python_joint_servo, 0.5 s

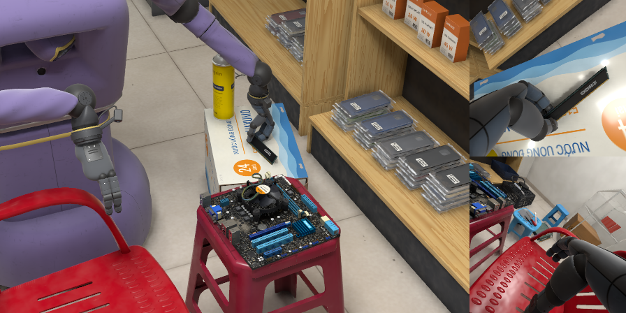R joints 104 3 -106 100 -141 85 -73, 569 54 550, 0 0 -100, 100 0 0, 83, tips 17 -11 104, 26 92 107, 7 92 107. L joints -18 28 32 67 59 -51 48, 152 576 274, 11 -60 -79, 15 -78 61, 0, tips 17 -30 105, 26 -45 106, 7 -45 106. Torso joints 32. Camera 1852 -184 1602, -74 31 -60, 38 92 0
right.servo_j([1.817, 0.048, -1.847, 1.740, -2.466, 1.489, -1.283])
right.gripper.move(0.083)
right.move_thumb(0.017, -0.011, 0.104)
right.move_index(0.026, 0.092, 0.107)
right.move_middle(0.007, 0.092, 0.107)
left.servo_j([-0.323, 0.497, 0.556, 1.162, 1.027, -0.894, 0.831])
left.gripper.move(0.000)
left.move_thumb(0.017, -0.030, 0.105)
left.move_index(0.026, -0.045, 0.106)
left.move_middle(0.007, -0.045, 0.106)
torso.move(0.032)

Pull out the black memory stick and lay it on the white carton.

right.servo_j([1.820, 0.048, -1.846, 1.743, -2.465, 1.492, -1.282])
left.servo_j([-0.420, 0.450, 0.474, 1.388, 0.609, -0.769, 1.272])
left.gripper.move(0.011)
left.move_thumb(0.017, -0.023, 0.106)
left.move_index(0.026, -0.054, 0.106)
left.move_middle(0.007, -0.053, 0.106)
torso.move(0.031)
